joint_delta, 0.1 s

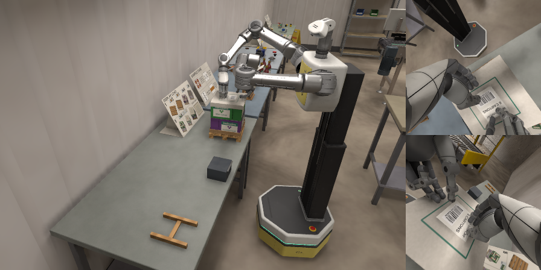R joints 105 64 -127 100 -18 36 92, 573 -161 287, 0 0 -100, 1 100 0, 14, tips 16 36 134, 25 66 136, 7 65 135, -11 66 132. L joints 91 15 -71 95 -98 90 87, 473 -144 305, 69 -14 -71, 70 -10 71, 22, tips 15 -31 134, 26 -70 135, 7 -69 136, -11 -44 71. Torso joints 831. Base. Camera 598 1536 986, 6 -86 -51, -100 -7 0

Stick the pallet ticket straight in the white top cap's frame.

R505510494527490484508505t499496502i500501500m500500501r500500500 L504510507544508510535499t500500500i500500500m500500500r500500499 B500500500
